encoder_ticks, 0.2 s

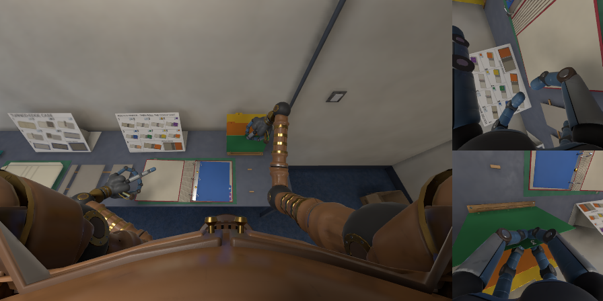R joints -5 16 11 96 25 -108 -43, 662 -149 206, 7 44 -89, 67 64 37, 3, tips 0 -10 179, 10 0 179, -1 12 179, -11 1 179. L joints 30 -12 32 113 52 -95 -33, 406 508 166, 65 -30 -70, -74 -44 -51, 24, tips 0 22 162, 143 0 160, 0 -22 163, -146 0 158. Torso joints 641. Base. Head 0 60. Camera 101 1 1011, 49 0 -87, 0 -100 0
1989,2231,2168,3145,2332,816,1557,3,0,-10,179,10,0,179,-1,12,179,-11,1,179,2384,1911,2417,3330,2643,971,1678,24,0,22,162,143,0,160,0,-22,163,-146,0,158,641,0,0,2048,2047,2733

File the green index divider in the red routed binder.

1989,2232,2168,3153,2333,807,1561,0,0,18,159,-28,-1,146,0,-28,148,28,0,147,2384,1911,2417,3330,2643,971,1678,24,0,22,163,147,0,157,0,-21,162,-146,0,158,641,0,0,2048,2047,2733
